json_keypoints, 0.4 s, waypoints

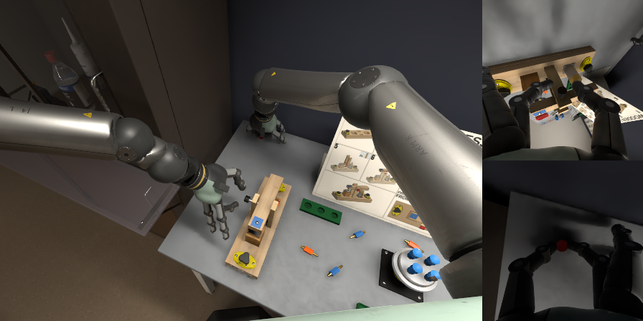R 752 -141 20, 33 -7 -94, -19 -98 0, 15, tips 0 -18 144, 23 81 144, 0 15 146, -23 86 141. L 439 -24 123, 11 -57 -82, 79 -45 42, 30, tips 0 25 145, 23 -103 129, 0 -23 147, -23 -103 129. Base. Camera 132 -6 666, 61 -6 -79, -9 -100 0
{"right": {"points": [712.9, -133.5, 133.5, 755.6, -124.1, 20.4, 749.0, -158.5, 20.4], "thumb": [0.0, -18.1, 144.3], "index": [23.0, 81.1, 144.0], "middle": [0.0, 14.6, 145.9], "ring": [-23.0, 86.1, 141.2]}, "left": {"points": [425.0, 44.2, 220.8, 458.2, -35.1, 133.4, 418.8, -12.8, 112.5], "thumb": [0.0, 24.7, 145.3], "index": [23.0, -103.0, 128.7], "middle": [0.0, -22.9, 146.9], "ring": [-23.0, -102.6, 129.2]}, "base": [0.0, 0.0, 0.000]}

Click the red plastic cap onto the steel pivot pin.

{"right": {"points": [712.3, -133.8, 138.3, 753.7, -131.7, 25.2, 749.9, -151.5, 25.2], "thumb": [0.0, -11.0, 141.9], "index": [23.0, 78.8, 144.9], "middle": [0.0, 3.4, 141.5], "ring": [-23.0, 81.5, 144.1]}, "left": {"points": [424.1, 43.6, 221.1, 457.0, -34.9, 133.2, 419.1, -13.4, 112.9], "thumb": [0.0, 22.6, 145.3], "index": [23.0, -103.4, 129.1], "middle": [0.0, -20.8, 146.9], "ring": [-23.0, -102.8, 129.5]}, "base": [0.0, 0.1, 0.000]}
